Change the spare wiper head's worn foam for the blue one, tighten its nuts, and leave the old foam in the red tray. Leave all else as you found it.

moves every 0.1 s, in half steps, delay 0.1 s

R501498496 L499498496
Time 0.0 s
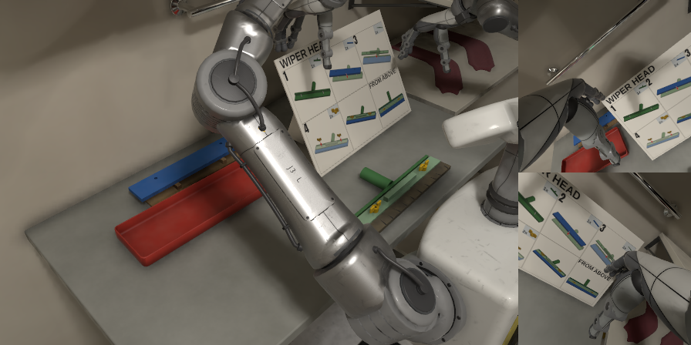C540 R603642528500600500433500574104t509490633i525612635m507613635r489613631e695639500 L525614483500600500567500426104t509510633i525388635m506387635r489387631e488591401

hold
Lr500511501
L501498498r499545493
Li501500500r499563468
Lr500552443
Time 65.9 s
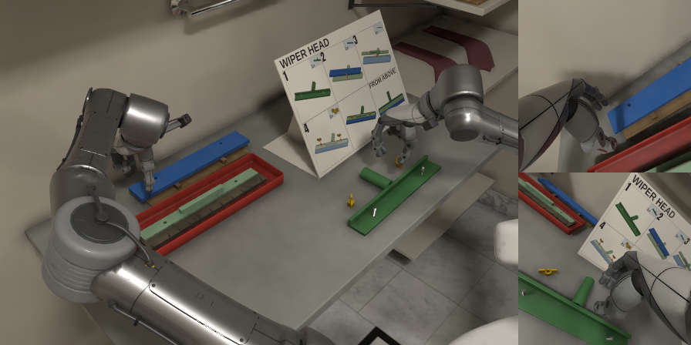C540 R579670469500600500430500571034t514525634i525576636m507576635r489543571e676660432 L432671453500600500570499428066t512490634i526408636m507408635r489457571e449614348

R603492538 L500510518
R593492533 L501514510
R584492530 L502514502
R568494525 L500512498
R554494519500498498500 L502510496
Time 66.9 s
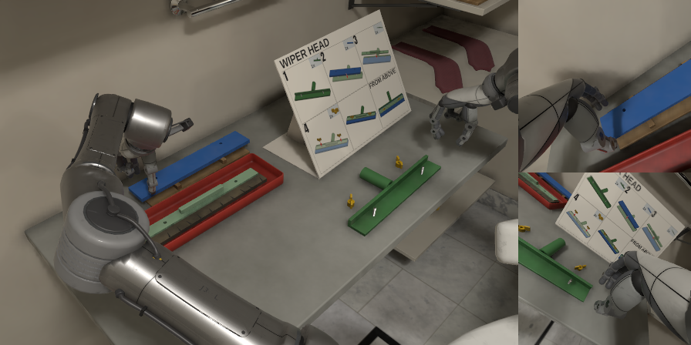C540 R611668482500600500429500570034t514526634i525576636m507576635r489543571e696659423 L432677457500600500570500428066t512490634i526408636m507408635r489457571e449616351

R504498498
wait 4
L502498498
R502498498 L504498498
hold
hold
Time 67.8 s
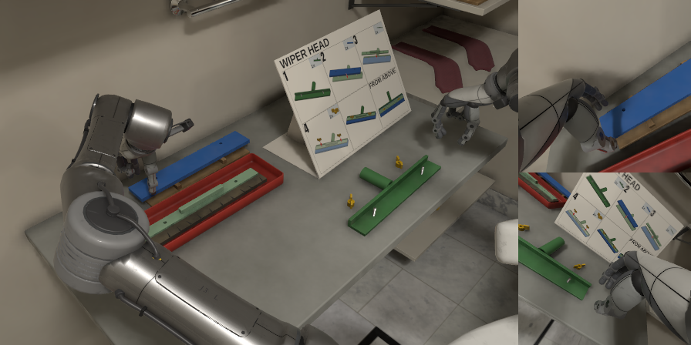C540 R612668482500600500429501570034t514526634i525576636m507576635r489543571e696659422 L432677457500600500570500428066t512490634i526408636m507408635r489457571e449616351

hold
L500506500
L498514500
L498522498
L500522498
L500516498e503502508
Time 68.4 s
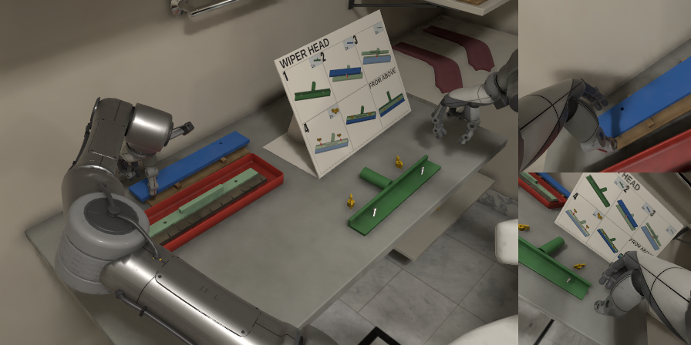C540 R612668482500600500429501570034t514526634i525576636m507576635r489543571e696659422 L432680457500600500570500428066t512490634i526408636m507408635r489457571e449617351

L502510498
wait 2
L500498498
hold
Lt500498500i500501500m500502500
Lt501495500i500504500m500505500
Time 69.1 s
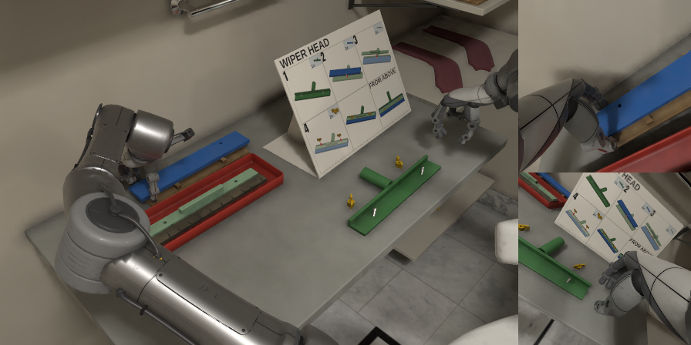C540 R612668482500600500429501570034t514526634i525576636m507576635r489543571e696658422 L432682457500600500570500428066t512490634i526408636m507408635r489457571e449617352

hold
Lt501495500i500505500m500505500
Lt501496500i500505500m500505500
Li500505500m500505500
Lt500501500i500505500m500499500
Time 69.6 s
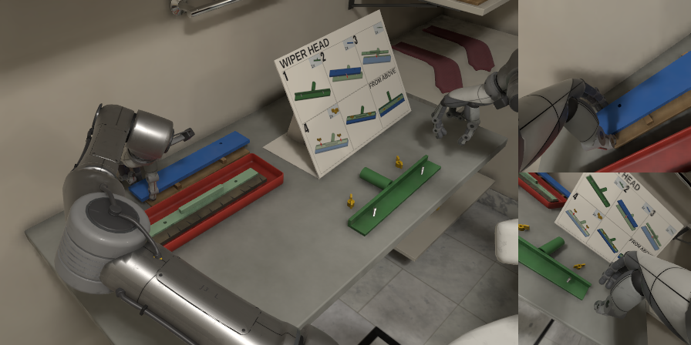C540 R612668482500600500429501570034t514526634i525576636m507576635r489543571e696658422 L432682457500600500570500428055t513485634i526414636m507414635r489457571e449617352

Lt500493499i500503499m500503499
Lt502479497i499508499m500509498r500499498
Lt503466493i499514498m499515497r500500497
Lt503465492i498516497m499516496r500500497
Lt503465491i498519496m499518495r500500497
Lt503465491m500519495r500500497
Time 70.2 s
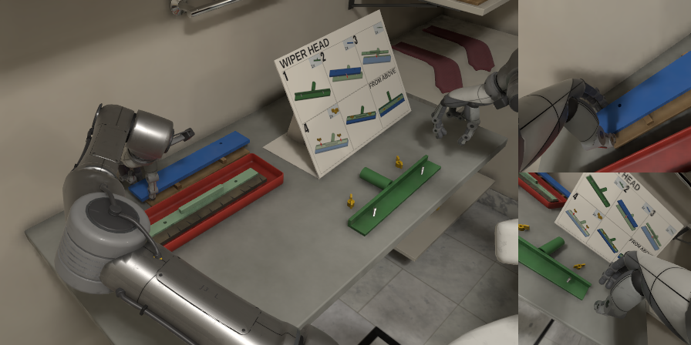C540 R612668482500600500429501570034t514526634i525576636m507576635r489543571e696658422 L432682457500600500570500428052t513483634i526415635m507415635r489457568e449617352

Lt503465491r500500497
Lt503465491i499518497r500499497
Lt503465491m499518495r500499497
L502492498t503465490r500499497
L502486498502502498500t503465491
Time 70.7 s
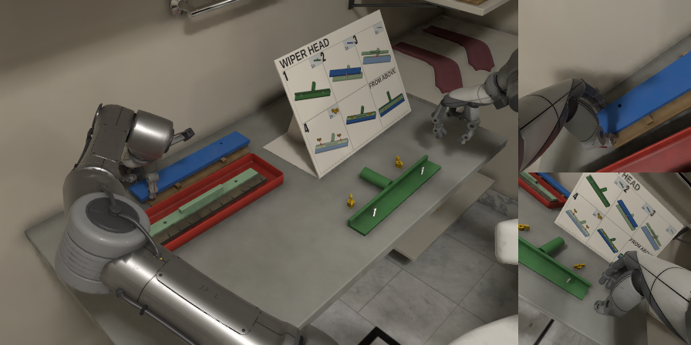C540 R612668482500600500429501570034t514526634i525576636m507576635r489543571e696658422 L432682457500600500570500428051t513483634i526416635m507416635r489456563e449617352

L500474498t503465491r500499498
L501466494504500496500t503465491
L505460484504500496500t503465491r500498499
L513462471505500494500t503465490
L524474454t503465490
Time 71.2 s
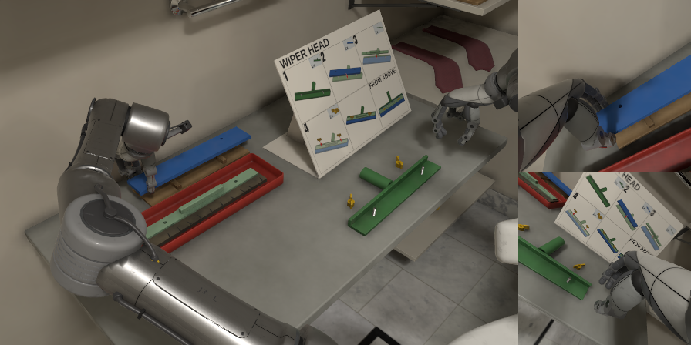C540 R612668482500600500429501570034t514526634i525576636m507576635r489543571e696658422 L432676456502600502569500428051t513483634i526416635m507416635r489454560e448616349

L534488437t503465491
L547498426500498500500t503465491
L556498421t503465491
L566498420t503465491
L570498420t503465491e495490445
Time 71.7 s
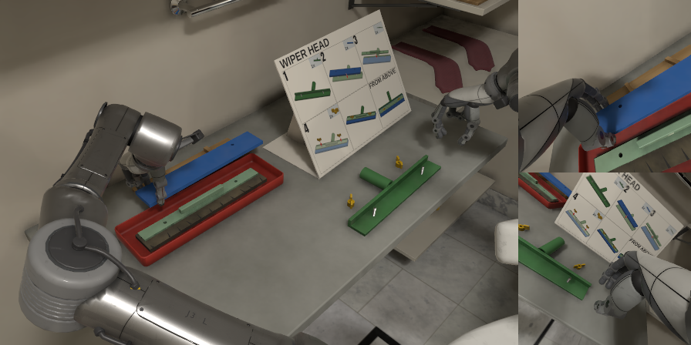C540 R612668482500600500429501570034t514526634i525576636m507576635r489543571e696658422 L442673440503600505570501428051t513483634i526416635m507416635r489453560e445613333

L574498423t503465491e497490451
L576498423t503465491e498494458
R500500498 L579500427t503465491
L583500434t503465491
L590498444t503465491
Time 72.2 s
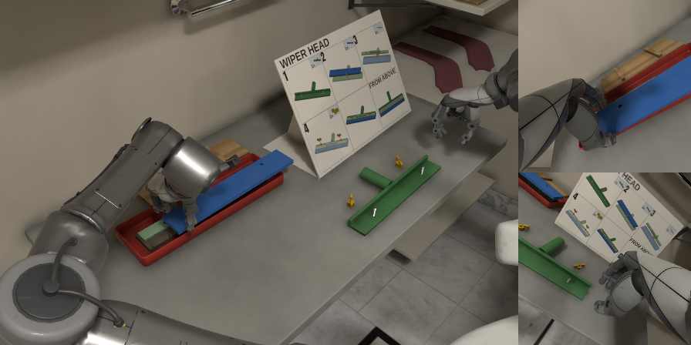C540 R612668482500600500429501570034t514526634i525576636m507576635r489543571e696659422 L460673421503600505570501428051t513483634i526416635m507416635r489453560e443611319

L598498457t503465491
L603500476t503465491
L605500492498498500500t503465491e528460569
L606500506t503465491e538454588
L607498516t503465491e545456597
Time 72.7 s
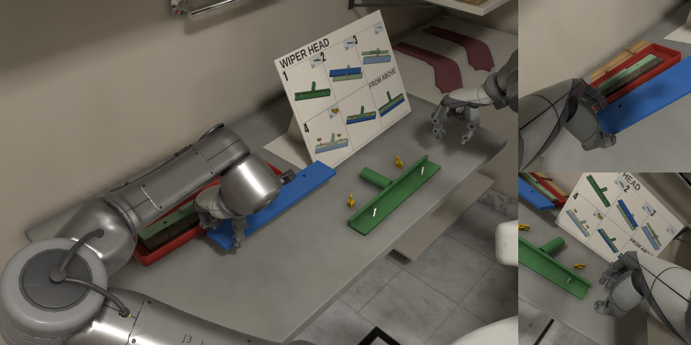C540 R612668482500600500429501570034t514526634i525576636m507576635r489543571e696659422 L485674412503600505570501429051t513483634i526416635m507416635r489453560e446606325

R500498496 L604498522t503465491e551462599
R500498496 L604498524t502465491e559464600
L602498524500500498500t502465491e565468597
L602498526t502465491e569472593
L602498526t502465491e574478587
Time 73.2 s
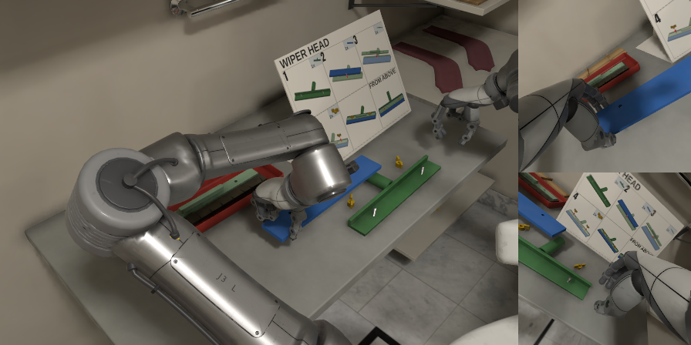C540 R612668481500600500429501570034t514526634i525576636m507576635r489543571e696659422 L512674417503600504571501429051t513483634i526416635m507416635r489453560e461595350

L600498526t502465491e579482582
L598498523t502465491e579486576
L594498523t502465491e580490568
L586500520t502465491
L577498517t502465491
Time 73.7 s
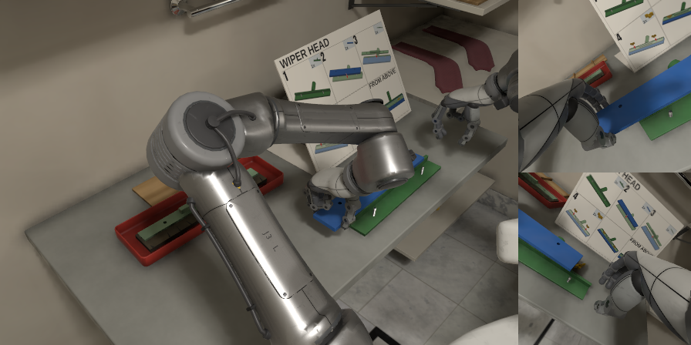C540 R612668481500600500429500570034t514526634i525576636m507576635r489543571e696659422 L540674424503600504571501429051t513483634i526416635m507416635r489453560e486590373

L567498514t502465491
L555500511t502465491
L541506510502498498500t502465491
L527512507t502465491
L514516501t502465491
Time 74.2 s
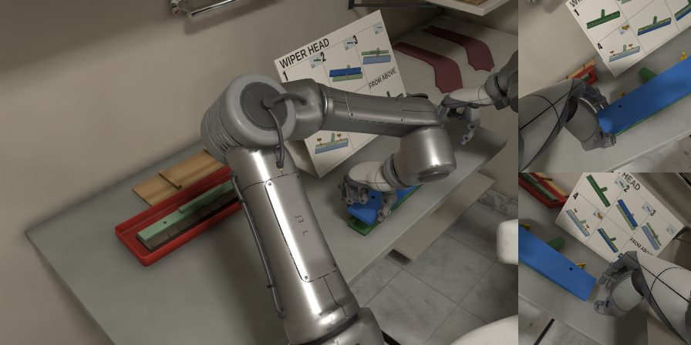C540 R612668481500600500429500570034t514526634i525576636m507576635r489543571e696659422 L555674428503600504571501430051t513483634i526416635m507416635r489453560e497590380

L504516498t502465491
L498512498t502465491
L498506498t502465491
L498502498t502465491
Lt502465491
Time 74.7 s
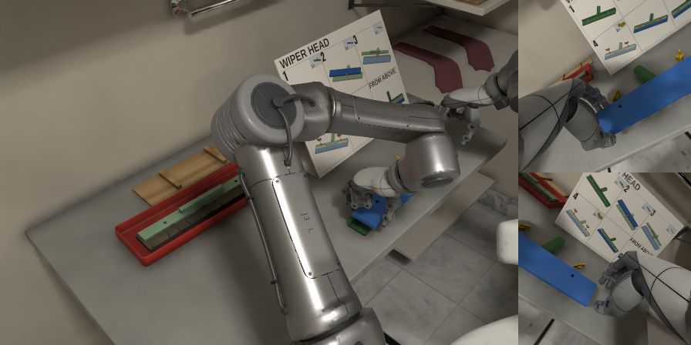C540 R612668481500600500429500570034t514526634i525576636m507576635r489543571e696659422 L557678428503600504571500430051t513483634i526416635m507416635r489453560e499592382

Lt502465491
Lt502465491
Lt502465491
Lt502465491
R496498498 Lt502465491
L496500498t502465491
Lt502465491
Lt502465491
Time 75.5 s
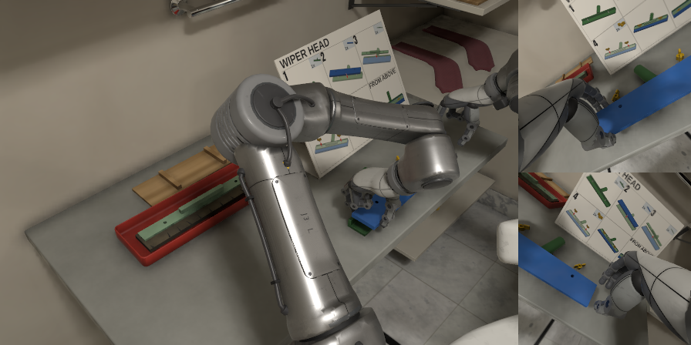C540 R612668481500600500429500570034t514526634i525576636m507576635r489543571e696659423 L556678428503600504571500430051t513483634i526416635m507416635r489453560e499592382

Lt502465491
Lt502465491
Lt502465491
L498500496t502465491
L498500496498500498500t502465491
L498502496t502465491
Lt502465491
L498500498t502465491
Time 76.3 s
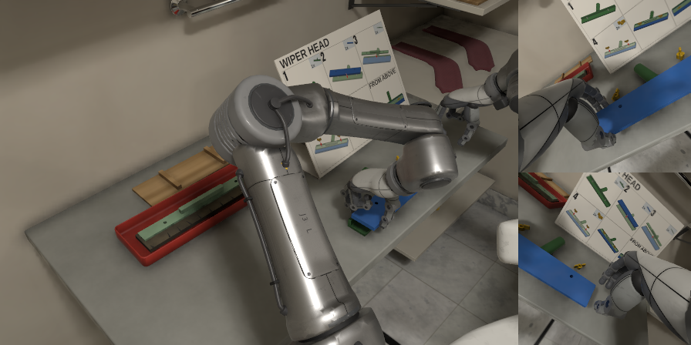C540 R612668481500600500429500570034t514526634i525576636m507576635r489543571e696659423 L556679428504600503571499430051t513483634i526416635m507416635r489453560e498592383

Lt502465491
Lt502465491
Lt502465491
Lt502465491
Lt502465491
Lt502465491
Lt502465491
L500500498502498498500t502465491
Lt502465491
L498500498t502465491
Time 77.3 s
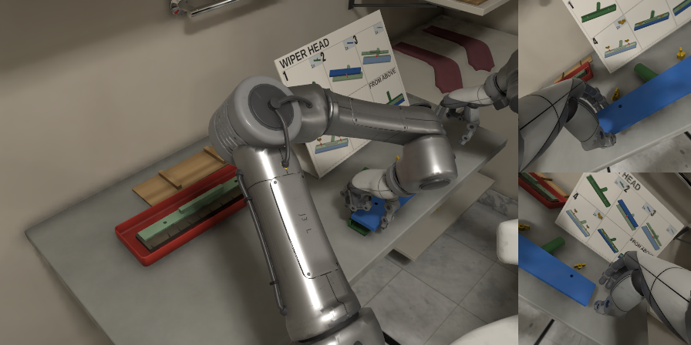C540 R612668481500600500429500570034t514526634i525576636m507576635r489543571e696659423 L556679428505600504572499431051t513483634i526416635m507416635r489453560e498593383

L498500498500500500500t502465491
Lt502465491
Lt502465491
Lt502465491
Lt502465491
Lt502465491
L498500498t502465491
L498502498t502465491
L498506498t502465491i498518497
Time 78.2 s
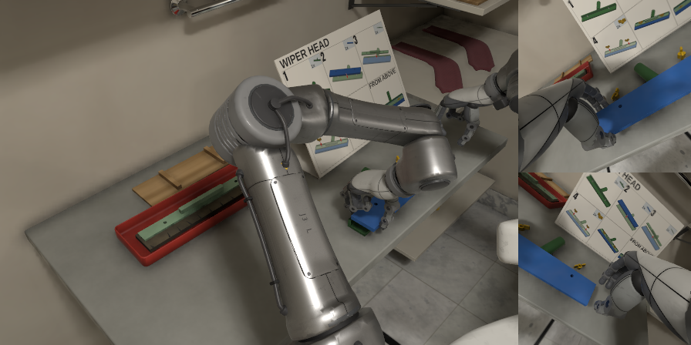C540 R612668481500600500429500570034t514526634i525576636m507576635r489543571e696659423 L556680428505600504572499431051t513483634i526416635m507416635r489453560e498593383

L500508498t502465491
L500506498t502465491e506500503
L498504498t502465490
L498502498t502465491
Lt501465491
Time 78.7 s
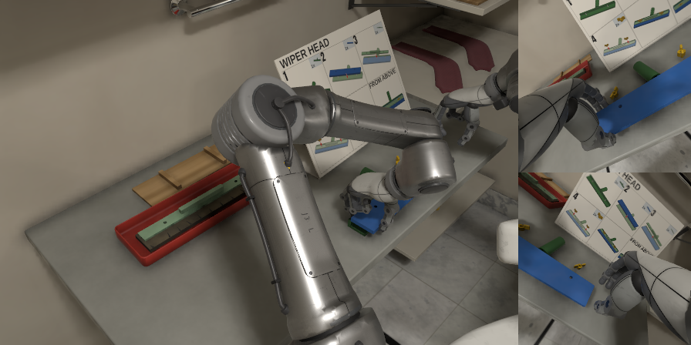C540 R612668481500600500429500570034t514526634i525576636m507576635r489543571e696659423 L556681428505600504572499431051t513483634i526416636m507416635r489453560e499593383

Lt501465491m500517496
Lt501465491
Lt501464491
L498500498498500500500t501464491
L500500500498500502500t501465491
L500500500496500502500t501464491
L500500500496500502500t501464491
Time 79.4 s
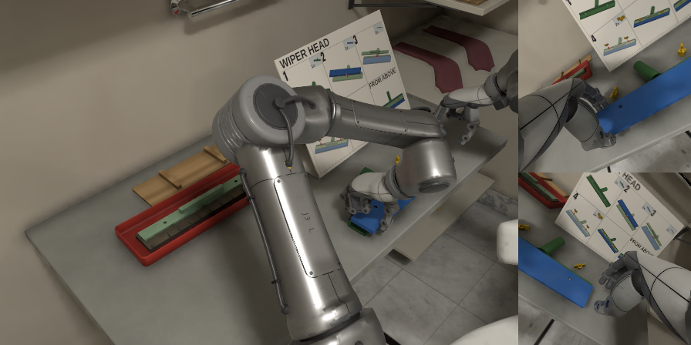C540 R612668481500600500429500570034t514526634i525576636m507576635r489543571e696659423 L556681428503600503572500431051t513483634i526416636m507416635r489453560e500593384

L500500500498500502500t501464491
Lt501464491
L498500498500500500500t502464491
Lt502464491
Lt502464491
Lt500481497i499509499m500509498
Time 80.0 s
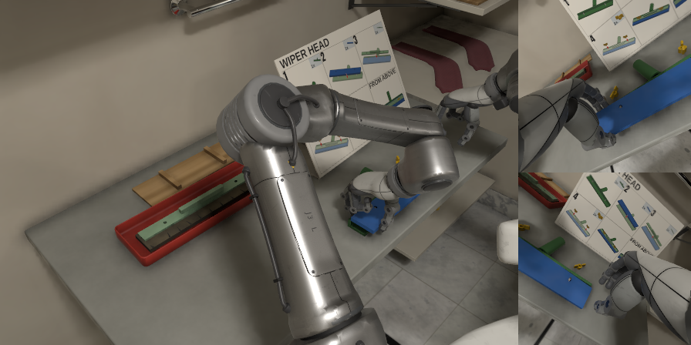C540 R612668481500600500429500570034t514526634i525576636m507576635r489543571e696659423 L556681428502600501572499431051t513483634i526416636m508416635r489453560e501593384

Lt500499500i499500500m500501500
Lt500501500i500499500m500499500
Li500499500
Li500499500m500499500
Lt500500499i500498500m500498500
Lt499504499i500494500m500495500
Lt499506500i500491500m500491501r500502505
Lt499504500i500493499m499491500r500503507
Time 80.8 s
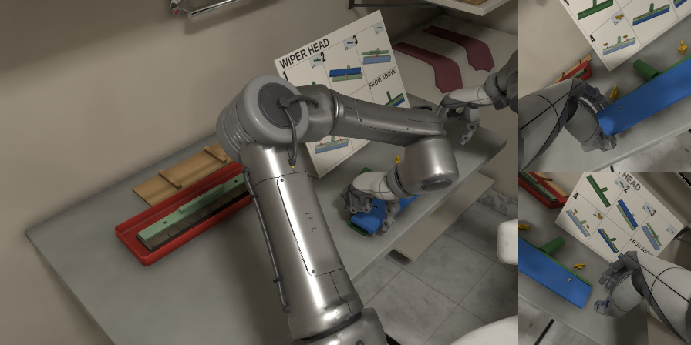C540 R612668481500600500429500570034t514526634i525576636m507576635r489543571e696659423 L556681428502600501572499431061t512488633i526411636m508412635r489453560e501593384

Lt500500501i500499500m499492501r500503507
L500496498t500498500i500502500m499500500r500501506
L500486498m500504500
L498476498m500505500
L498466496i500501500r500500501
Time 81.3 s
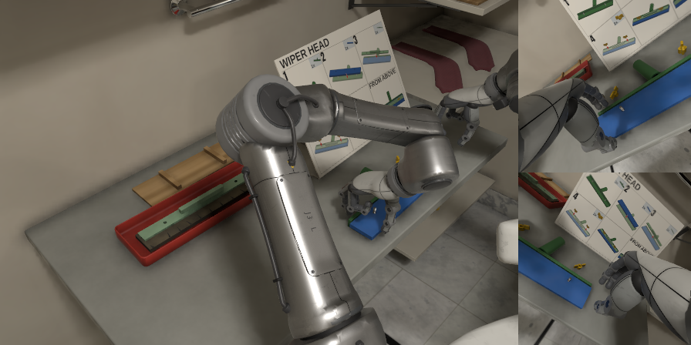C540 R612668482500600500429500570034t514526634i525576636m507576635r489543571e696659423 L556680429502600501572499431065t512489634i526409635m507407635r489456570e500592383

L498464496
L500468498
L500478498
hold
L498496498
